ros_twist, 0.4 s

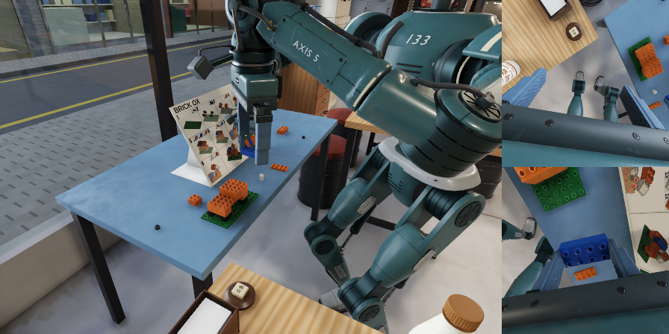R 405 -245 126, 0 1 -100, 61 -79 -1, 63. L 512 169 359, 0 0 -100, 0 -100 0, 110. Base. Camera 633 614 575, -22 -84 -50, -97 26 0

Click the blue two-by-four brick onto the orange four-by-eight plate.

right_twist: {linear: {x: 0.125, y: 0.162, z: 0.000}, angular: {x: 0.00, y: 0.00, z: 0.13}}
right_gripper: {position: 0.053}
left_twist: {linear: {x: 0.000, y: 0.000, z: 0.000}, angular: {x: 0.00, y: 0.00, z: 0.00}}
left_gripper: {position: 0.110}
cmd_vel: {linear: {x: 0.000, y: 0.000}, angular: {z: 0.000}}
